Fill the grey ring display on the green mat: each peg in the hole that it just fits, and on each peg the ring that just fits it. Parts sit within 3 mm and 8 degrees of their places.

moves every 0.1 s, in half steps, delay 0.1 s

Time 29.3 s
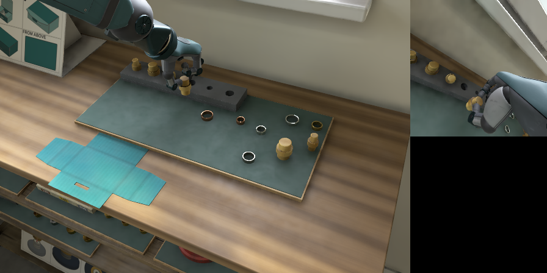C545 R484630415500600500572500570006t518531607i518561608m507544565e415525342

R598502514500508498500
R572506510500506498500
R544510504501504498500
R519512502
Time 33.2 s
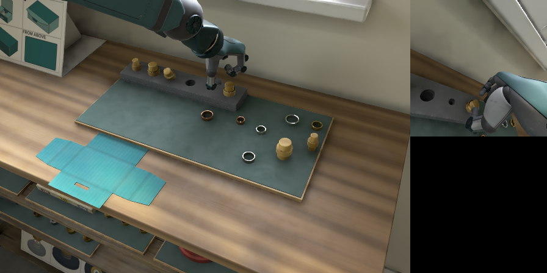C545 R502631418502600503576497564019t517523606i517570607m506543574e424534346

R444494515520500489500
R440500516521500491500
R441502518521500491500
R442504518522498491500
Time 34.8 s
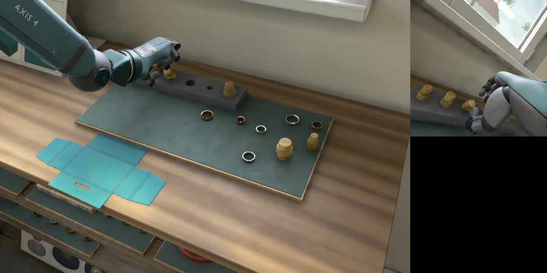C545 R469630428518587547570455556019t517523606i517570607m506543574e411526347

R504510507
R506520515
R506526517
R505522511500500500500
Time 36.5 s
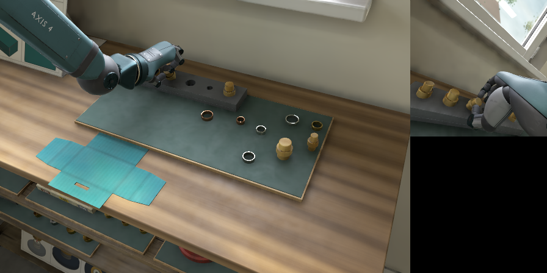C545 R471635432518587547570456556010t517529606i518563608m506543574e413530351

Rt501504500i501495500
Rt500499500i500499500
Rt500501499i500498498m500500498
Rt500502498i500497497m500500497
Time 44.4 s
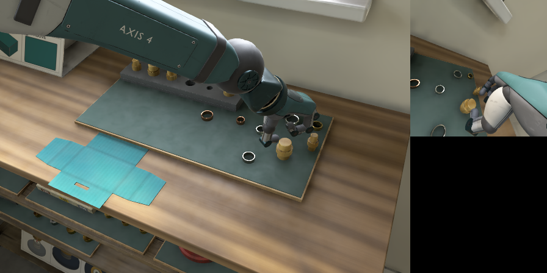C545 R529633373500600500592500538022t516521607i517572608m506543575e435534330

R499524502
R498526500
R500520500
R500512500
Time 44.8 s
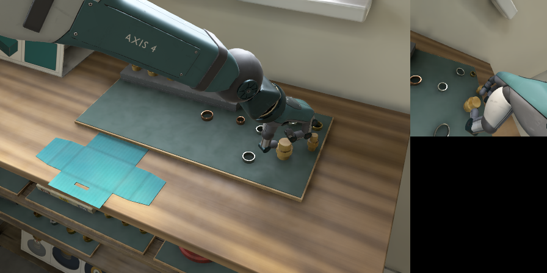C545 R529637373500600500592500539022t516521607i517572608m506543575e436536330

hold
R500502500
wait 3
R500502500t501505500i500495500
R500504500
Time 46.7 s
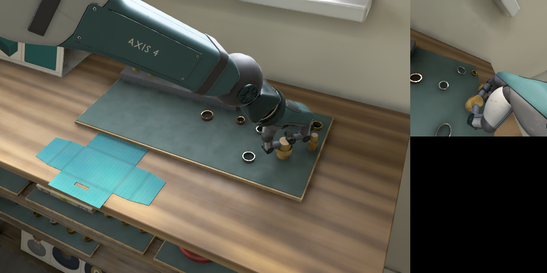C545 R529638373500600500592500539010t518529606i518563608m506543571e437536330

R457454551500488500500t499501499m500500497
R438468570500484500500
R429486582500482500500m500500497
R427498591500480500500
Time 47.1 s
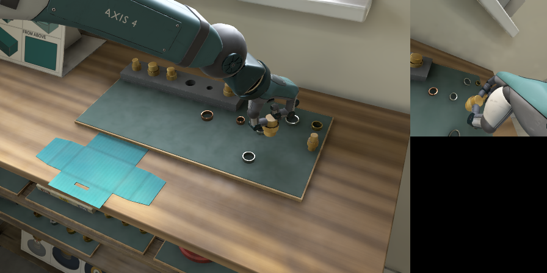C545 R521630383500600500589500545009t518529606i518563608m506543567e430531332

R429500593500480500500
R427500591500480500500m500501499
R423500592500480502500
R421502592500480502500
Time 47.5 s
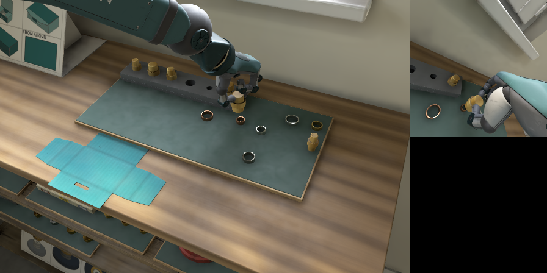C545 R507630400500600500582500558010t517529606i518563608m506544565e424529338

R424502590500480500500
R424502586500480500500
R425500581500482500500
R440502567500486500500
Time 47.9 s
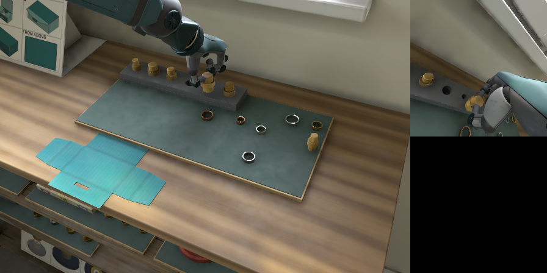C545 R491630418500600500572500569010t517529606i518563608m506544565e419530345

R460506548500490500500
R479510525
R492510510500498500500
R497508503
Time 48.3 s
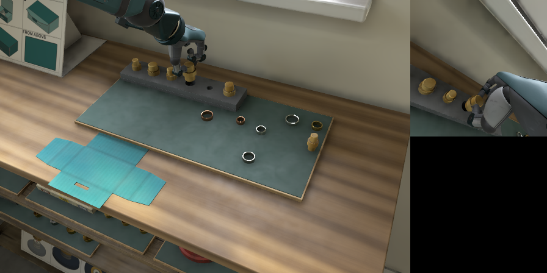C545 R483631428500600500567500575010t517529606i518563608m506544565e417531349

hold
hold
hold
R502504501
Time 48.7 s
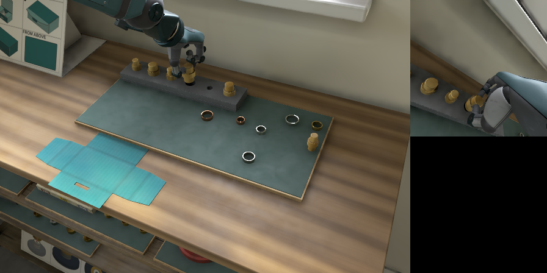C545 R482632429500600500566500575010t517529606i518563608m506544565e417531350

R505508503
R502512501
R500512500
R500510500
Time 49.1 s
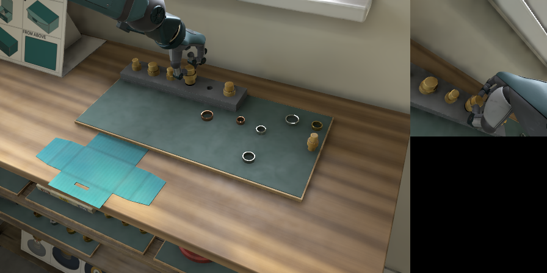C545 R483634429500600499566500575010t517529606i518563608m506544565e418532350

R500508500
hold
hold
hold
R502504500
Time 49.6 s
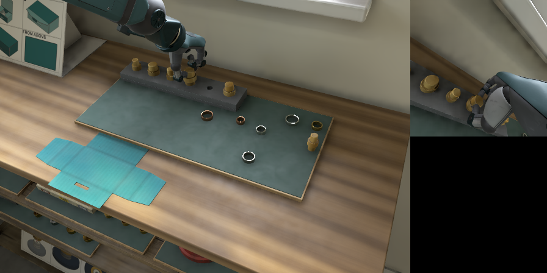C545 R483635429500600500566500575010t517529606i518563608m506544565e418533351

R502508500
R500512500
R500510500
R500508500
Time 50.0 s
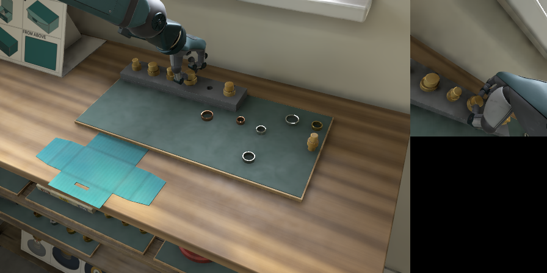C545 R483637429500600499566500575010t517529606i518563608m506544565e418533351

hold
R500502500
hold
hold
Rt500501500i500497499
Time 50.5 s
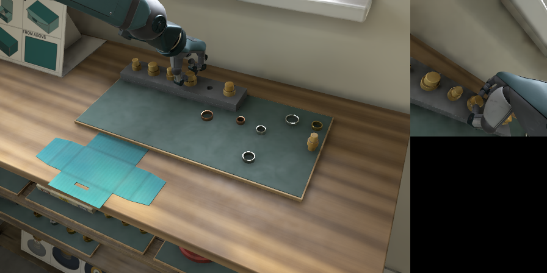C545 R483638429500600500566500575010t517529606i518563608m506544565e419534352

Rt500500501i500499500
Rt500498500i500502500
Rt500495501i500505500
Rt500495500i500505500
Ri499505500
Rt499499499m500499505
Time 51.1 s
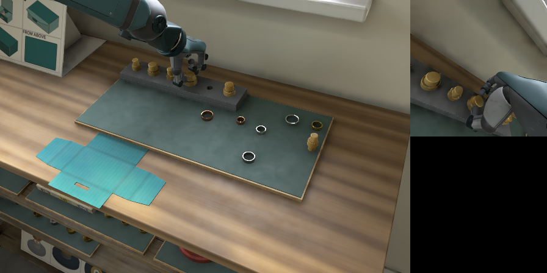C545 R483638429500600500566500575016t517525607i518567608m506544565e419534352

Rm500500506
R501490498t500501500m500500506
R505476497500502500500m500500505
R519464483500504500500
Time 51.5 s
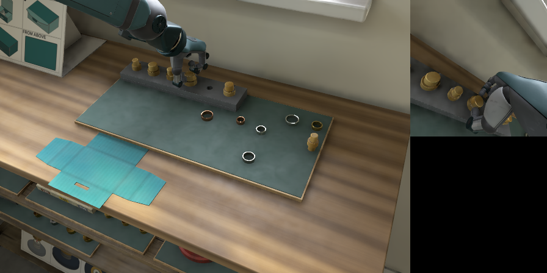C545 R483637429500600499566500575019t516524606i517570608m506544570e419534351

R539462464500510500500
R559470447500514500500m500500501
R573486436500518500500
R580500430500518500500
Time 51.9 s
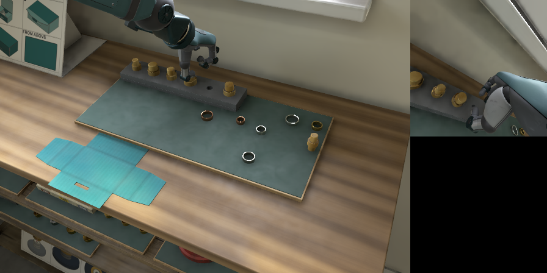C545 R490630423500600500571500570018t517524607i517570608m506544574e419531347

R582504427500518500500
R584502427500518500500
R586500427500518500500
R586500429500518500500
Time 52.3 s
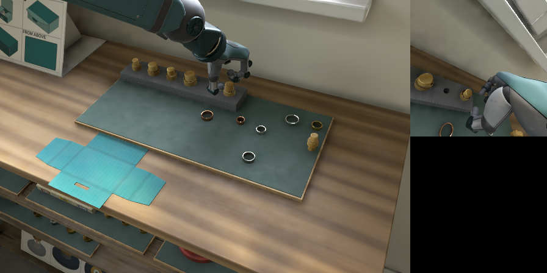C545 R506630409500600500580500560018t517524607i517570608m506544574e426533342

R584500431500518500500
R582500429500516498500
R582500427500516498500
R582500427500516498500
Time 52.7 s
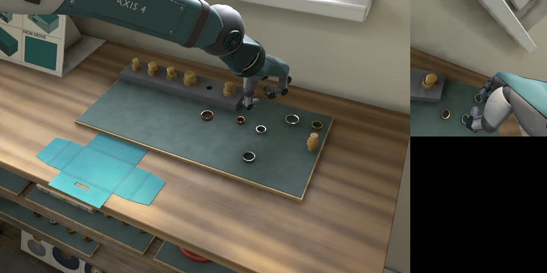C545 R523631395499600500587501550018t517524607i517570608m506544574e433537338

R582498429500516500500
R572500440500514500500
R553504455500510498500
R530508472
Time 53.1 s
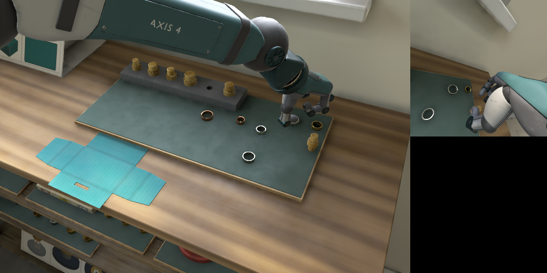C545 R540630381499600500592501540018t517524607i517570608m506544574e441543334

R513510487500502498500
R505510495
hold
hold
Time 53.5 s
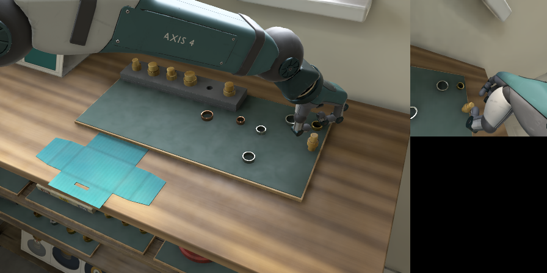C545 R544632378500600500593500538018t517524607i517570608m506544574e443545333

hold
R498512499
R498524499
R500528498
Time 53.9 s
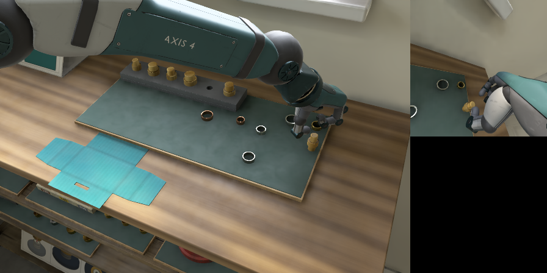C545 R544634378500600500593500538018t517524607i517570608m506544574e443545333

R500524500
R500518500
R500512500
hold
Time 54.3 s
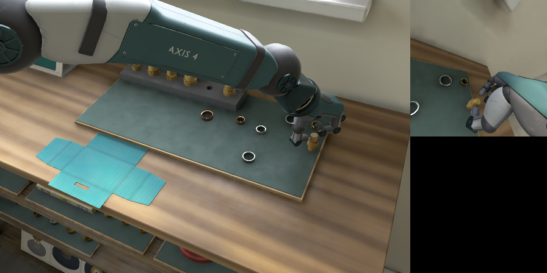C545 R544639377500600500593500538018t517524607i517570608m506544574e445547333

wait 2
R500502500t500505500i500495500
hold
Ri501495500
Ri501495500
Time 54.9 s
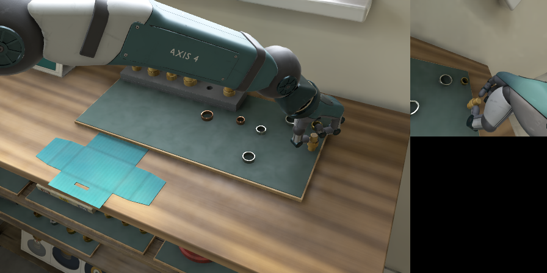C545 R544639377500600500593500538013t517528607i517567608m506544574e445548333

Ri501495500
Rt500501500i500495500
Rt500503500i500495500
Rt501504500i501495500
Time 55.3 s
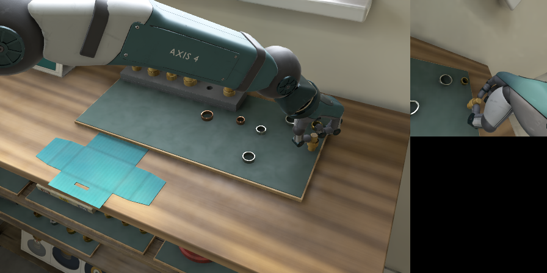C545 R544639377500600500593500538008t517530607i518562608m506544574e445548333

Rt501504500i501495500
Rt500500499i500499499
Rt500501498i500497498m500500499
Rt500502497i500497497m500500497
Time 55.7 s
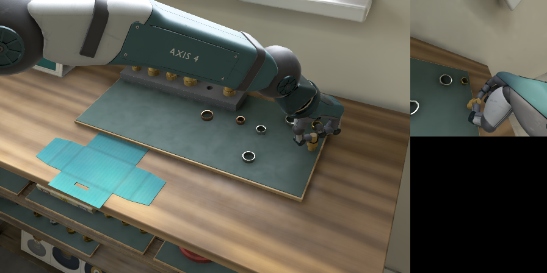C545 R544639377500600500593500538004t517532607i519558609m506544574e445548333

R500498500t501504498i501496498
R500484500m500500497
R496462501m500500497
R484438512500498500500t500502499m500500497
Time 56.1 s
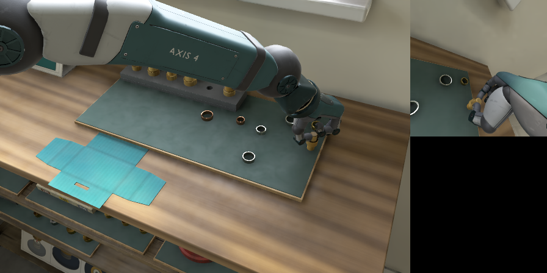C545 R544638377500600500593500538002t518533606i519557608m506544571e445547333

R468426528500494500500m500500497
R445444554500488500500
R427474573500484502500m500500497
R417494583500482502500
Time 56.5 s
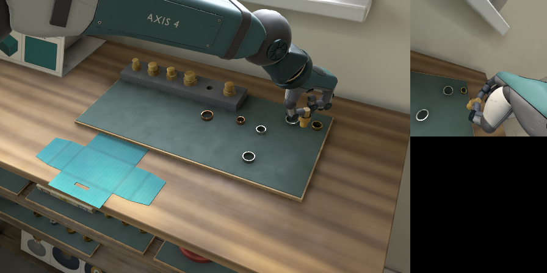C545 R537626383501600500591500542002t518534606i519558608m506544567e438540333

R414498582500482502500
R414498582500482500500
R414500582500480500500
R410502583500480500500
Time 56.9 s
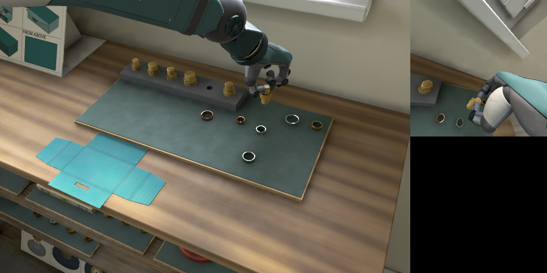C545 R520625399500600500585500553002t518534606i519558608m506544565e430534338

R408500581500480502500
R410506581500482502500
R419514576500482502500
R441528555500486500500
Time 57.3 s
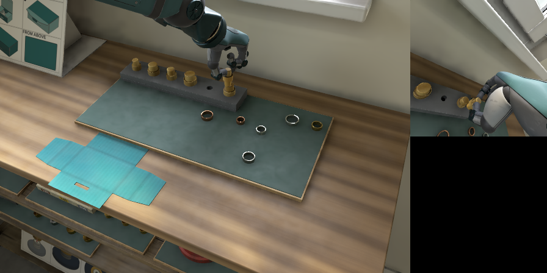C545 R502625415500600500576500564002t518534606i519558608m506544565e423531344

R465534533500492500500
R485530516
R495518505
R498508500
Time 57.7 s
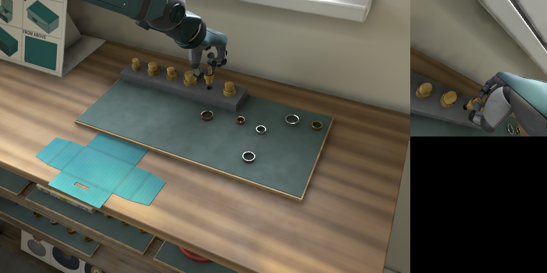C545 R494631423500600500572500569002t518534606i519558608m506544565e421533348

R498502500
Rt499501499i501495497m500501499
hold
hold
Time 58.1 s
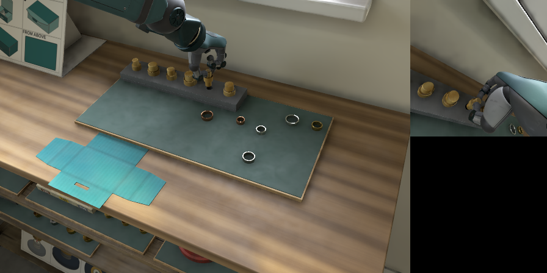C545 R494632423500600500572500569002t518534606i519558608m506544565e422533348

R502504501
R505510503
R502512501
R502512500
